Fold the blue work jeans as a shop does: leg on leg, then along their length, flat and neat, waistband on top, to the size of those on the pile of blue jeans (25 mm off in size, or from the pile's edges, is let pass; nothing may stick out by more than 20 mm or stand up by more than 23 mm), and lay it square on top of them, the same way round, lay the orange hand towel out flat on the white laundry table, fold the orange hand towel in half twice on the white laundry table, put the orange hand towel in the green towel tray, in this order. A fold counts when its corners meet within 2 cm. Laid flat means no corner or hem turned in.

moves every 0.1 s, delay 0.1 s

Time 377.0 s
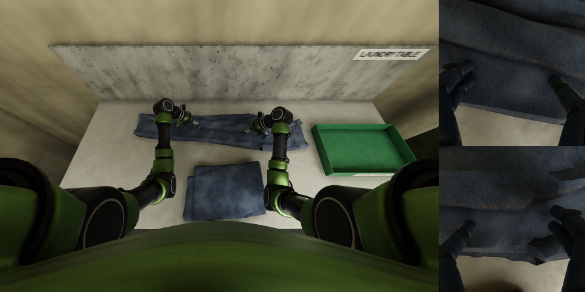C563 R547681363501599516600500496099t500441646i512558647m488557647e554649269 L450684376501598518600498504099t500559646i512443647m488443647e438645282 E500563

R500499526 L501500518
R500496526 L501498518
R500494526 L501497517
R500492526 L500496517
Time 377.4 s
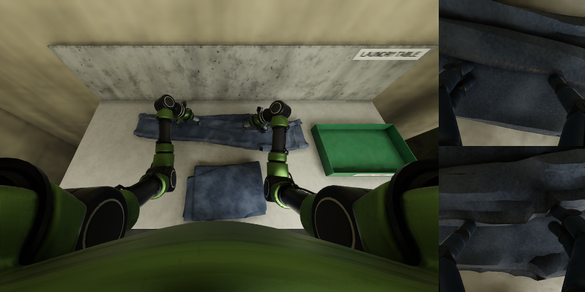C563 R547681372501599516600500496099t500441646i512558647m488557647e555647276 L450684382501598518600498503099t500559646i512443647m488443647e438643287 E500563

R500491525 L500496516
R500490525 L500496516
R500490525 L500496515
R501491525 L500495516
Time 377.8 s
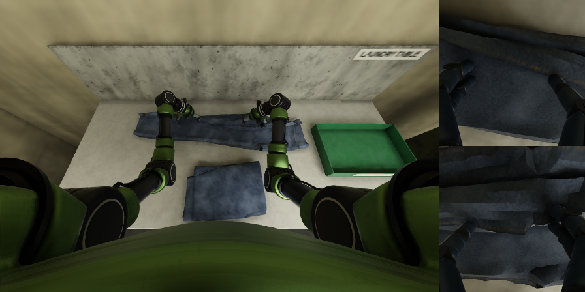C563 R547678380501599516600500496099t500441646i512558647m488557647e555643285 L451683388501598518600498504099t500559646i512443647m488443647e438640292 E500563

R501492525 L500495516
R501493525 L500495517
R500495525 L500497517
R499498525 L499498518
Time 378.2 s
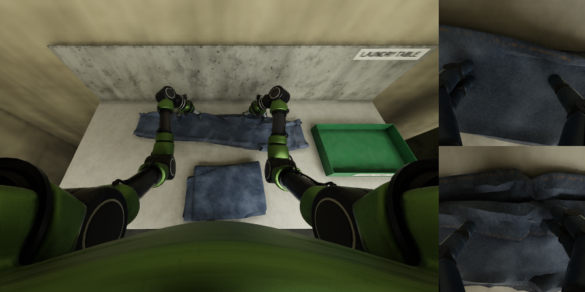C563 R548676389500599516600500496099t500441646i512558647m488557647e556639293 L451682394501598518600498503099t500559646i512443647m488443647e438637297 E500563

R499501525 L500500518
R500502526 L500500519
R501503526 L500500519
R501503526 L500500519
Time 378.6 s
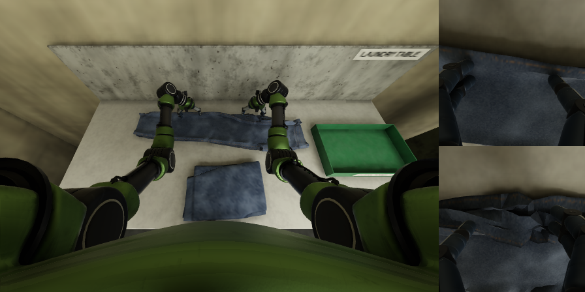C563 R548676397500599516600500496099t500441646i512558647m488557647e557634300 L451682400501598518600498504099t500559646i512443647m488443647e438633303 E500563

R501503525 L500499520
R500502525 L500498520
R500500525 L500496521
R499497524 L500494520
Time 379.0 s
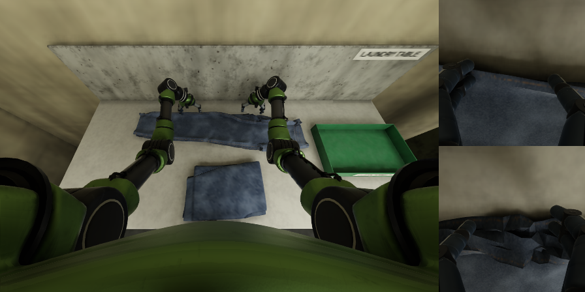C563 R548678406500599516600500496099t500441646i512558647m488557647e557627308 L451682407501598518600498503099t500559646i512443647m488443647e438628309 E500563

R500490519 L500487515
R500483512 L500481509
R500479506 L500477505
R499479503 L500478502
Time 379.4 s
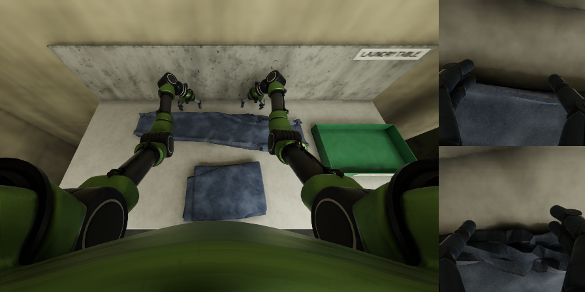C563 R548675412500599516600500496099t500441646i512558647m488557647e558621315 L451678412501598518600498504099t500559646i512443647m488443647e437622314 E500563

R499482501 L500482501
R500487501 L500487500
R500492500
L500496499
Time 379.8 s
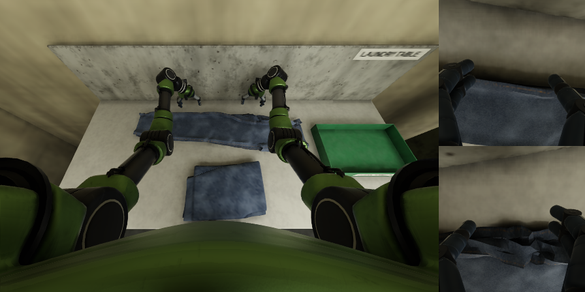C563 R548670413501599516600500496099t500441646i512558647m488557647e558619316 L451673413501598519600498504099t500559646i512443647m488443647e437621316 E500563

hold
hold
hold
R502498495501501501500 L505498495
R505498491 L512497492
